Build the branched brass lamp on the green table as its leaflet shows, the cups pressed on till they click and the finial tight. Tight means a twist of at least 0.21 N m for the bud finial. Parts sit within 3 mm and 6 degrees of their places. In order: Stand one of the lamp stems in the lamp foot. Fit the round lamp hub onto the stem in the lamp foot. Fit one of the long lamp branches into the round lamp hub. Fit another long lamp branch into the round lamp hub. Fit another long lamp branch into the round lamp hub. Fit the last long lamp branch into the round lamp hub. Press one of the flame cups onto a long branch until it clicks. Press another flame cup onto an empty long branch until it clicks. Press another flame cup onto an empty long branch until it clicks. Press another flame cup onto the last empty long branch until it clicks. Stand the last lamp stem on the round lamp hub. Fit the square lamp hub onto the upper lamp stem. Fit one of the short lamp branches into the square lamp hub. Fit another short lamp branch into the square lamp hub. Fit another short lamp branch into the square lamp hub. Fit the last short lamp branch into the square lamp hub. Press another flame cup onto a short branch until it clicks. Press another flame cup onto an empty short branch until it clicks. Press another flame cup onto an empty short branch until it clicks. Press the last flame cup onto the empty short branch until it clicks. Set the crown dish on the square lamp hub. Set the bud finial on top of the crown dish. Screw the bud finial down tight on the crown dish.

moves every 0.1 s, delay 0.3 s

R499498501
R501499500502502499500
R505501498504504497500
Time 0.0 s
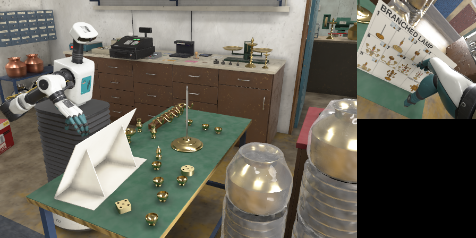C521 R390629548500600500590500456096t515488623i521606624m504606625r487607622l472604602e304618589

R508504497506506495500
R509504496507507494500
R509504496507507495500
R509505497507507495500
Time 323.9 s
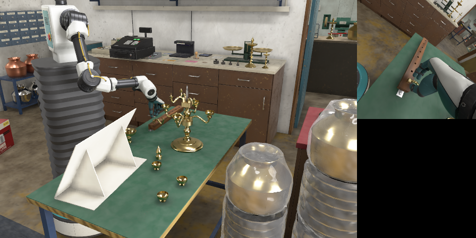C521 R462661677491599505546500589020t516528624i521564625m504563625r490538559l479538554e387593621

R499516503
R498509502
R499502501
hold
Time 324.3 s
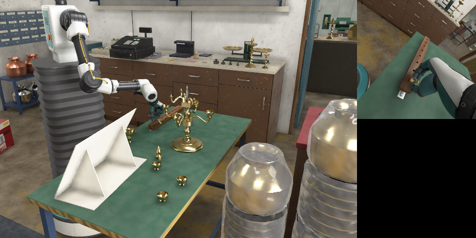C521 R462667678489599506545500589020t516528624i521564625m504563625r490538559l479538554e387596626

hold
R500499501500500501500t499507501i501496500
hold
Rt500508500i500496500
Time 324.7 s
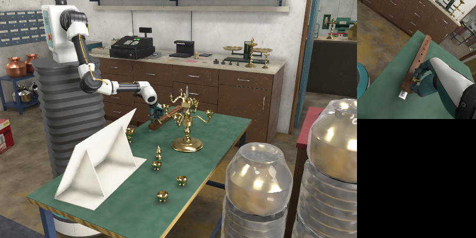C521 R462670679490599505545500589020t516528624i521564625m504563625r490538559l479538554e387597627

Rt501507499i500496500
Rt501508498i499496500
Rt502513497
Rt502516495
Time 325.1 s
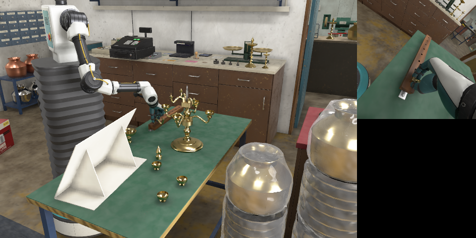C521 R462670679489599506545500589013t515535625i522561626m504563625r490538559l479538554e388597628

Rt503517495
Ri500494499
hold
R500498502
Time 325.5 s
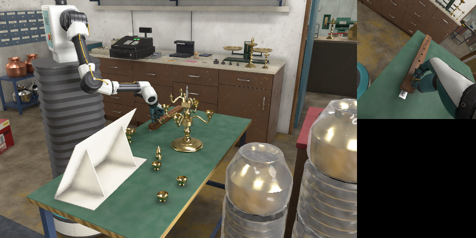C521 R462670678489599505545500589010t516538625i521562627m504563625r490538559l479538554e387597628

hold
Rt500500499m500496500
Rt499499499
Rt499499499m500495500
Rt500503498m500495500
Rt501508497m500495500
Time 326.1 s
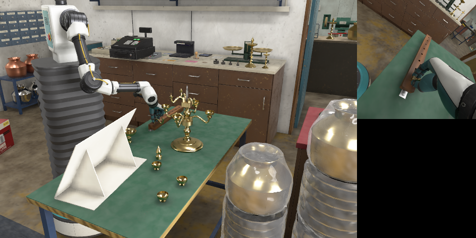C521 R462670678489599505545500589009t516539625i522563627m504563625r490538559l479538554e387597627

Rt502513496
Rt502513497m500496499
hold
Rt500503501m500497499
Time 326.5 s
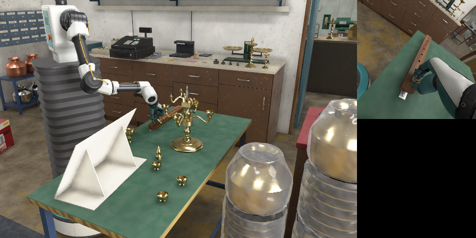C521 R462670679489599506545500589008t515535624i522561627m504557626r490538559l479538554e387597628

Rt500504500m500496498
Rt500506499m500494497
Rt501510498m500493497
Rt501511497
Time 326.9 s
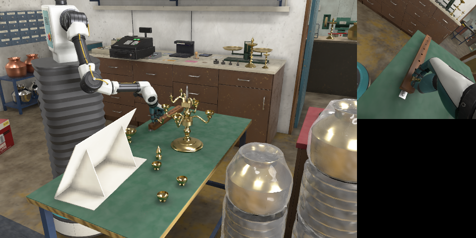C521 R462670678489599506545500589007t516537625i522562627m504556626r490538559l479538554e387597627

R499498501t500509497m501493497
R500491501
R500484501
R500479501500499499500
